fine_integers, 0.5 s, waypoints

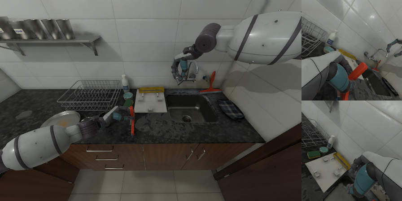R 761 -177 335, 0 0 -100, 93 36 0, 38, tips 21 29 153, 34 87 154, 9 87 154. L 608 127 128, 9 -93 -36, -100 -8 -3, 17, tips 20 -41 153, 26 -79 154, 6 -78 154. Base. Head 0 42. Camera 180 0 645, 74 0 -67, 0 -100 0
76080,-17725,33499,17802,25861,16,3768,2084,2899,15300,3402,8720,15435,898,8694,15429,60835,12728,12751,15390,-14394,10857,1737,1961,-4070,15290,2646,-7892,15390,563,-7802,15370,0,0,0,-15,7346

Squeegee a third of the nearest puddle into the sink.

76062,-17716,33524,17800,25858,6,3798,2034,2920,15298,3399,8716,15438,895,8675,15423,60711,13716,11905,15388,-14396,10860,233,2509,-8010,13577,2874,-5116,14230,607,-6424,14840,-2,1,0,-25,7346
